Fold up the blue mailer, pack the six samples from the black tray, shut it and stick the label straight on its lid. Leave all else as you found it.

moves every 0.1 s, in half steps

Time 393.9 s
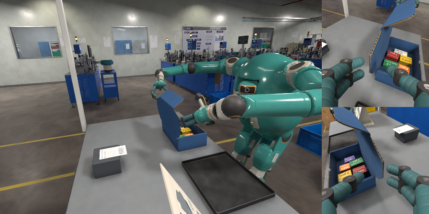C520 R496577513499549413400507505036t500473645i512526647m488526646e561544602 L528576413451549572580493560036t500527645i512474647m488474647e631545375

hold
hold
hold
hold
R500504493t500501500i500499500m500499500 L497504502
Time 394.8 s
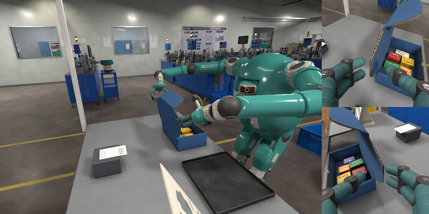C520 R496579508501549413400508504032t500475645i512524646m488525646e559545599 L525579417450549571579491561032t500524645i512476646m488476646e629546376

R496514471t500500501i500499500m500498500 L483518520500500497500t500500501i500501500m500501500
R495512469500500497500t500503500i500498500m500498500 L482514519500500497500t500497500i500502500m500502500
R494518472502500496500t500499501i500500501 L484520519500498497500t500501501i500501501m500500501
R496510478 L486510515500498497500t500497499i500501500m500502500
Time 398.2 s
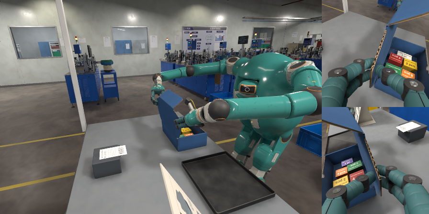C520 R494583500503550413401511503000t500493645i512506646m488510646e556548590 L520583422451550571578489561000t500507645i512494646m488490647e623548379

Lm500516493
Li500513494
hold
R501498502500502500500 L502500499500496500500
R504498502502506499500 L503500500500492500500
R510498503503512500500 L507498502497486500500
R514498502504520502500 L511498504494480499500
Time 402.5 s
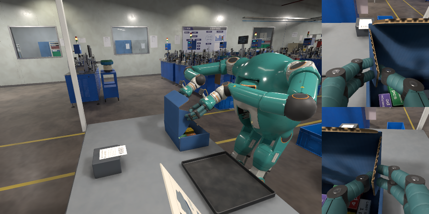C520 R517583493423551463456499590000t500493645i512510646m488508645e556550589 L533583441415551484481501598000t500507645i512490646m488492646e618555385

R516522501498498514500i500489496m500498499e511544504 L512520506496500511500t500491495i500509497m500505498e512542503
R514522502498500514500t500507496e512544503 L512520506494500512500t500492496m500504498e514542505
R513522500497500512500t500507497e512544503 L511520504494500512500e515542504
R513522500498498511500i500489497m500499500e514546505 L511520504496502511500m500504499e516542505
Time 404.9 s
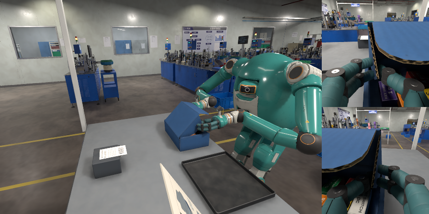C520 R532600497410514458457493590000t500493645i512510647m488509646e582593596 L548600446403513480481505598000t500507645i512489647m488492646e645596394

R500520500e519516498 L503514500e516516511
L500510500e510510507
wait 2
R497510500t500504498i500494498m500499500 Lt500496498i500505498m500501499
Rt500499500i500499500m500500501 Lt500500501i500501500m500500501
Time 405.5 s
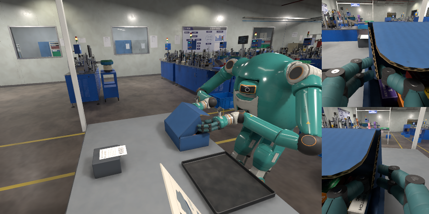C520 R532601497410514458457493590000t500493646i512511647m488509646e584595597 L548601446403513480481505598000t500507645i512489647m488492646e647598395

Rt500498500i500501500m500502500 Lt500502500i500499500m500498500
Rt500497500i500503500m500503500 Lt500503500i500497500m500497500
Rt500496500i500503500m500504500 Lt500504499i500497499m500496499
Rt500491500i500507499m500509500 Lt500509500i500493500m500492500
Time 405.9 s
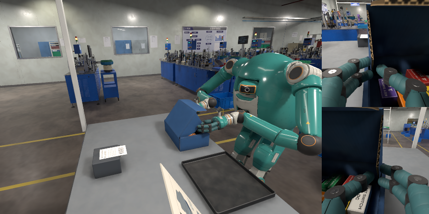C520 R532602497410514458457493590008t500489646i512516648m488512646e584595596 L548601446403514480481505598008t500511645i512484647m488488646e647598395

Rt500488500i500510499m500510500 Lt500512500i500490499m500490500
Ri500509498m500507500 Li500491499
Ri500505499 Li500493499
Ri500499500 Li500499500
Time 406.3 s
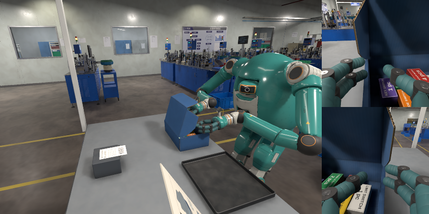C520 R532602497410515458457493590027t500478646i512524646m488520646e584595596 L548601446403514480481506598028t500522645i512474646m488480646e647598396

Li500503500
Li500505500
Ri500498500m500501500
hold
hold
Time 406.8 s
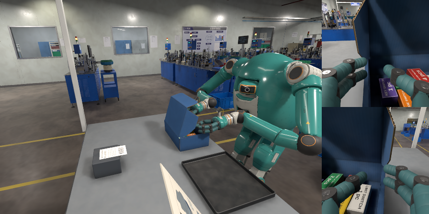C520 R532602497410515458457492590026t500478646i512521646m488521646e584595596 L548601446403514480481506598026t500522645i512479646m488479646e647598396

R501494504500500497500t500499500i500501500m500501500 L502494496499500496500t500501500i500499500m500499500
R500484510504500492500t500497500i500503500m500503500e503498508 L506484491501502492500t500503500i500497500m500497500e507496492
R498472514508498487500e501494512 L508472487502504486500e510494490
R499466516508496484500t500497500i500503500m500503500e496490511 L509466486503506480500t500503500i500497500m500497500e505490486
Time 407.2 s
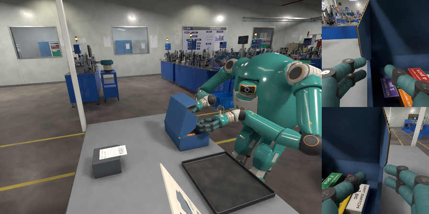C520 R531599499411521458456492590030t500476646i512523646m488523646e585595598 L549598444404520482482506598030t500524645i512477646m488477646e648597394

R496458515508496481500e489486506 L505458484502506479500m500498500e495486486
R495456514510498480500e482484496 L502456483500506477500e486482488
R494450509510498480500 L500452483502506476500
R495450506510496480500 L500452483503508478500
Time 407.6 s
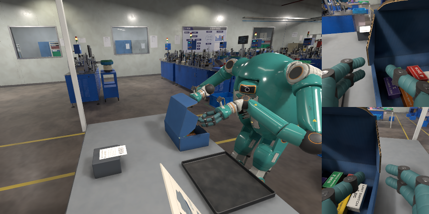C520 R531589502416536458453493588033t500474646i512525646m488524646e580590598 L550589440408536486488507599034t500526645i512475646m488475646e645593391

R494456505510496480500 L496458485502508479500
R491468502508498481500 L492470489502506479500
R482484493506498488500 L478484491501502484500
R472500486t500501500 L466500495
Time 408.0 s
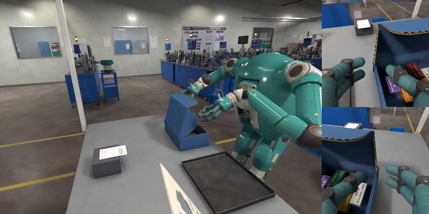C520 R529583502423548459450493586034t500474646i512525646m488525646e573583595 L548582438413549491493507600034t500526645i512475646m488475646e637584387

R467512482502500499500t500504499i500497500m500498500 L460512497t500496499i500503500m500503500
R468514481t500503500e489498486 L463514497500502500500t500497500e488498504
R475514484t500506498i500496499m500496499 L472514496t500494498i500504499m500505499e493496500
R483512490t500501500i500499500m500499500 L480512497t500499500i500501500m500501500e497500502
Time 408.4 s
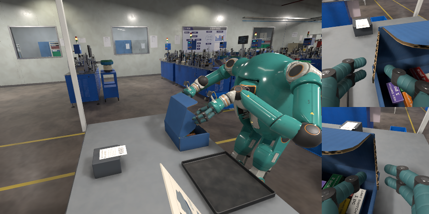C520 R522585498423549459450493586028t500477645i512522646m488523646e571583592 L540585437414550491494508600028t500523645i512478646m488478646e634584388

L490506500t500495499i500504499m500504499e498502504
R498502501t500498501m500500501 Lt500502501i500500501m500499501
hold
hold
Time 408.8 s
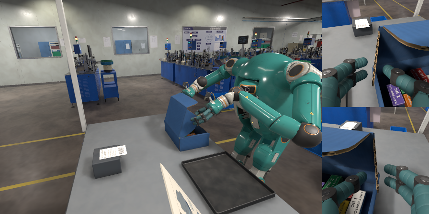C520 R521586498423549459450493586028t500477645i512522646m488522647e571583592 L539586437414549491494507600026t500522645i512479646m488479647e634584389

Rt500504500i500496500m500496500 Lt500497500i500504500m500504500
Rt500505500m500495500 Lt500496500i500505500m500505500
Rt500505500i500495500m500495500 Lt500496500i500505500m500506500
Rt500505500i500495500m500495500 Lt500496501i500505500m500505500
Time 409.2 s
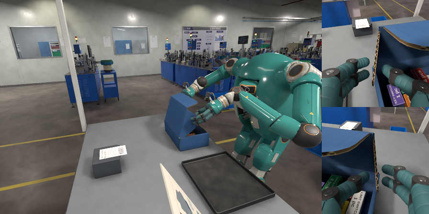C520 R521586498423549459450493586019t500482645i512518646m488517647e571583592 L539586437413549491494507600019t500519645i512483647m488483647e634584389

Rt500505500i500495500m500495500 Lt500496501i500505500m500506500
Rt500505500i500495500m500495500 Lt500495500i500505500m500506500
Rt500505500i500495500m500494500 Lt500494500i500505500m500506500
Rt500505500i500495500m500494500 Lt500494500i500505500m500506500
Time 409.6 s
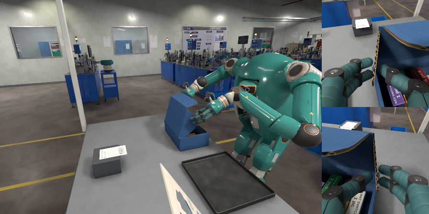C520 R521586498423549459450493586007t500488645i512512647m488512647e571583592 L539586437413549491494507600007t500513646i512489647m488490647e634584389

Rt500505500i500495500m500494500 Lt500495500i500506500m500506500
Rt500505500i500495500m500499499 Lt500494500i500506500m500501500
Rt500505500i500495500m500500499 Lt500498499i500501499m500502499
Rt500501500i500499500m500497499 Lt500496498i500502499m500505498
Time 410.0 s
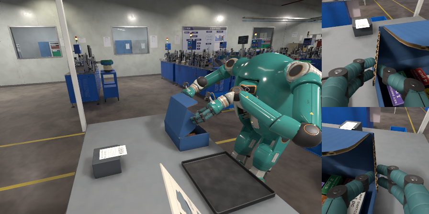C520 R521586498423549459450493586000t500492646i512509647m488511647e571583592 L539586437413549491494507600001t500509646i512492647m488491647e634584389

Rt500504498i500496498m500493498 Lt500493496i500505497m500509496
Rt500507496i500493496m500490497 Lt500491496i500507497m500510496
Rt500509495i500492496m500490496
Lt500491496i500507497
Rm500491497
R500500497
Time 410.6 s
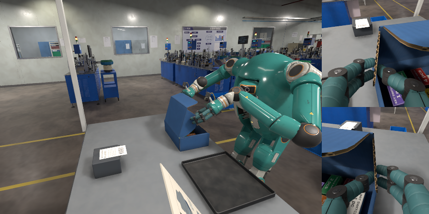C520 R521586498423549459450493586000t500493645i512508646m488508647e571583592 L539586437414549491494508600000t500508645i512493646m488492647e634584389

hold
hold
hold
R502500493 L499500506
R504500489 L498500511500498500500
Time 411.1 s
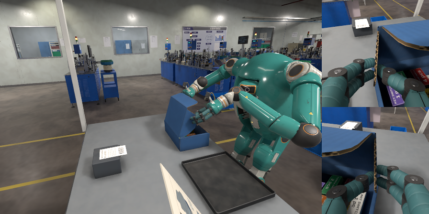C520 R521586497423549459450493586000t500493645i512509646m488507647e571583591 L539586438414549491494508600000t500508645i512493646m488493647e634585389

R505502486499502498500 L498500517
R507504482 L497502520501498502500
R508506487500502503500 L500504517
R510510493499500506500i500489496m500494498 L504506515500498503500
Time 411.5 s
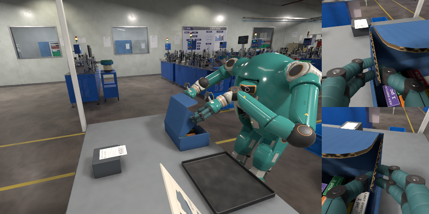C520 R523586495421548461452493587000t500492645i512511647m488506647e570585588 L539586441413548489492507599000t500508645i512490647m488494646e632586392

R512514499497500510500 L506510511498500507500
R513518500497500512500i500490497 L510512510497500512500m500506498
R516522501497498512500 L513516508495500514500
R516522501497498512500 L514518509495502514500e529518498
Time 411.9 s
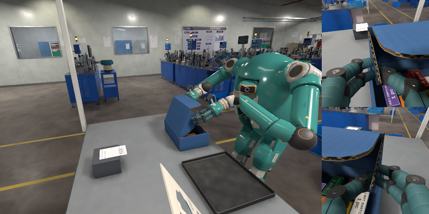C520 R525589495417539460453491588000t500492645i512511647m488507647e575589590 L541589442409541487490509599000t500508645i512490647m488494647e635590393

R514522502497500512500 L513518508495502514500e529516498
R513522500497500512500 L512518509495502514500e527518502
R512522499498498511500 L512518509496502511500
R510522500499498508500 L512518509497500510500
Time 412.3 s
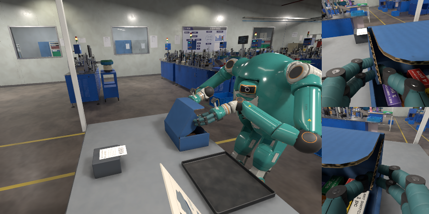C520 R528592496414530459454488588000t500492645i512511647m488507647e580593592 L544592443406531486489511599000t500509645i512490647m488494647e641594394

R510520500499500508500e516510508 L510518507497500510500
R511522502500500510500 L510520507494500509500
R510522500500500510500 L510520507494502509500
R510522500500500507500 L510522507495500506500
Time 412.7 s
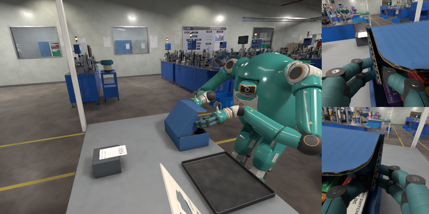C520 R530596497411523460456486589000t500492645i512511647m488507647e584596594 L546595443404523484487514598000t500509645i512490647m488494647e646598395

R509522498499500506500 L509520506495500506500
R509522498499500506500e527524500 L508520507496500505500
R509522498502500506500e533528498 L508522507496500505500
R507522500502500506500e532524496 L508522507495500504500
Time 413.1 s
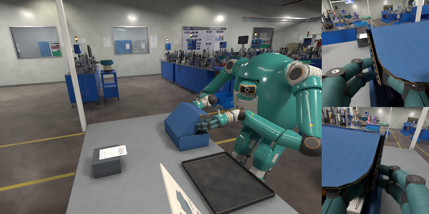C520 R532599497410519461458484589000t500492645i512511647m488506647e590601594 L547599444403518482485516598000t500509645i512490647m488495647e650601397

R504518499501500504500 L506518505497500502500
R503514498 L504514505498500501500
R500510497500500500500
R500506497 L500506503
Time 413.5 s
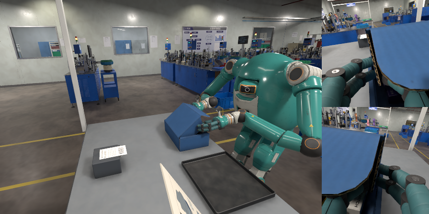C520 R532601497409516461459483590000t500492645i512511647m488506647e593603594 L548601444403516481484517597000t500509645i512490647m488495647e652602398

hold
hold
R500504500t500511495i500486494m500493497 L500504500t500489495i500514495m500506497
R498504501t500517491i500481492m500488495 L500504497t500482491i500519492m500511495
R498504504t500520489i500479490m500486493 L502506496t500480489i500520491m500513493
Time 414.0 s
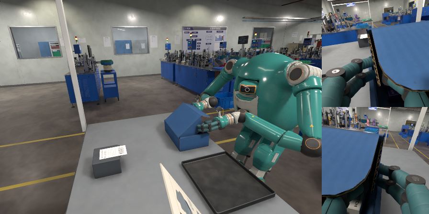C520 R532601498409516461459483590000t500493645i512511646m488506647e593603594 L548601444403516481484517597000t500508645i512490646m488495647e653602398

R498504504i500480491 L502506496i500520491e510502500
R498504504 L502504496e514508505
R498504504 L500504497e515510506
hold
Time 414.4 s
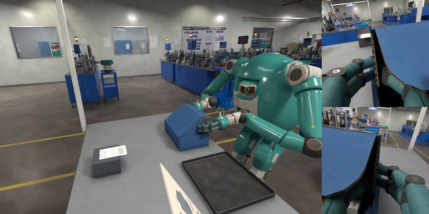C520 R532601499410516461458484589000t500493645i512509646m488506647e593603595 L548601443403516482485517597000t500508645i512492646m488495646e655603399

L500504497
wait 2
Rt500510495i500491496m500493497
Rt500501500i500499500m500499500
Rt500499500i500501500m500502500
Rt500498500i500503500m500503500
Rt500497500i500504500m500504500
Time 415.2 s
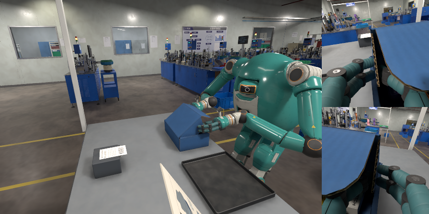C520 R532602499410517461458483589002t500490646i512511646m488508647e593603595 L549601443403516482485517597000t500508645i512492646m488495646e655604399

Rt500492500i500508500m500509500
Rt500487499i500509500m500511499
Rt500491499i500506500
Rt500495500m500506500
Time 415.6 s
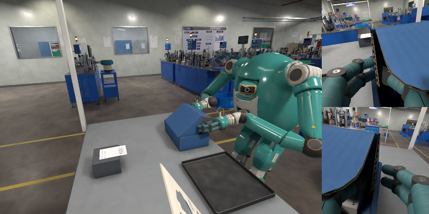C520 R532602499410517461458483589021t500480645i512519646m488517646e593603595 L549601443403516482485517597000t500508645i512492646m488495646e655604399

hold
hold
hold
R510500503
R523500508
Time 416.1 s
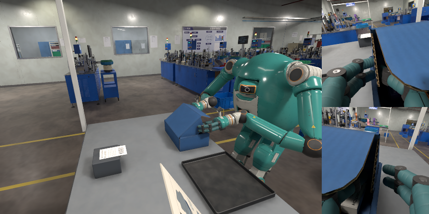C520 R532602499410517461458483589024t500478646i512520646m488520647e594603596 L548601443403516482485517597000t500508645i512492646m488495646e655604399

R538498517
R545496527e524498529
R533496538503496500500t500504499i500498500m500497500e519482548
R515496546506490501500t500504500e523472565
